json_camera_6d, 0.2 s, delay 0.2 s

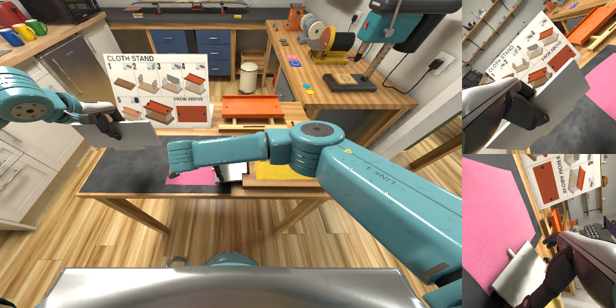R -27 29 559, 48 53 70, 1 -80 60, 96, tips 15 -26 115, 21 120 115, 4 120 117. L -347 -64 479, 0 60 80, 0 80 -60, 4, tips 15 -35 124, 24 -54 125, 7 -53 125. Base. Head 0 53. Camera 519, 0 -60 -80
{"right": {"position": [-0.027, 0.029, 0.559], "rotation": [-0.875, 0.282, 0.392, 0.010, -0.801, 0.599], "gripper": 0.096, "thumb": [0.015, -0.026, 0.115], "index": [0.021, 0.120, 0.115], "middle": [0.004, 0.120, 0.117]}, "left": {"position": [-0.347, -0.064, 0.479], "rotation": [1.000, 0.002, -0.002, -0.003, 0.797, -0.604], "gripper": 0.004, "thumb": [0.015, -0.035, 0.124], "index": [0.024, -0.054, 0.125], "middle": [0.007, -0.053, 0.125]}, "base": [0.000, 0.000, 0.000], "head": [0.002, 0.926]}

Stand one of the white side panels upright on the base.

{"right": {"position": [-0.021, 0.048, 0.583], "rotation": [-0.876, 0.281, 0.393, 0.008, -0.804, 0.595], "gripper": 0.096, "thumb": [0.015, -0.026, 0.114], "index": [0.021, 0.120, 0.115], "middle": [0.004, 0.121, 0.117]}, "left": {"position": [-0.347, -0.064, 0.479], "rotation": [1.000, 0.002, -0.002, -0.003, 0.797, -0.604], "gripper": 0.000, "thumb": [0.015, -0.045, 0.121], "index": [0.023, -0.051, 0.124], "middle": [0.006, -0.046, 0.122]}, "base": [0.000, 0.000, 0.000], "head": [0.002, 0.925]}
